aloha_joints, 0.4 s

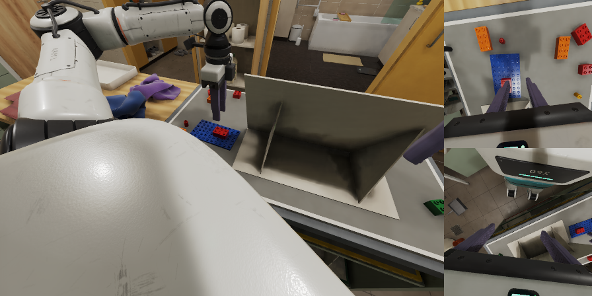R joints 120 14 -66 94 -55 115 -85, 303 -32 317, 0 0 -100, 1 100 0, 128. L joints -25 99 32 110 100 -93 -30, 372 439 82, 1 0 -100, 81 58 1, 44. Torso joints 330. Base. Head 54 49. Camera 115 64 416, 38 54 -75, 81 -58 0
[-0.443, 1.721, 0.566, 1.921, 1.737, -1.626, -0.524, 0.35, 2.100, 0.246, -1.148, 1.641, -0.955, 2.012, -1.482, 1.00, 0.330, 0.000, 0.000, 0.000, 0.951, 0.851]

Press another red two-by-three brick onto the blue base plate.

[-0.594, 1.814, 0.609, 1.588, 1.768, -1.566, -0.606, 0.35, 2.096, 0.248, -1.149, 1.647, -0.957, 2.008, -1.481, 1.00, 0.332, 0.000, 0.000, 0.000, 0.948, 0.851]
